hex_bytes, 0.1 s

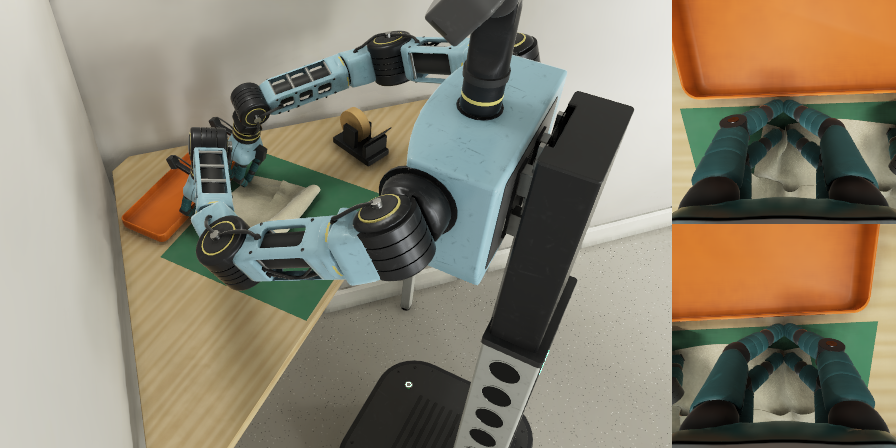R -219 1023 1130, -21 97 12, 50 0 87, 0, tips 19 -6 132, 19 6 133, -19 8 132, -19 -8 131. L -288 1024 1006, -21 97 12, 50 0 86, 0, tips 19 6 132, 19 -7 132, -19 -10 131, -19 10 131. Base. Camera 1884, 0 72 69, 100 0 0

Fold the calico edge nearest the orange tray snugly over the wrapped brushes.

800800800800800800FFF8008008008008008008007E6807800812805800800800800800800FF98008008008008008008007ED7FB8007F27FB800800800
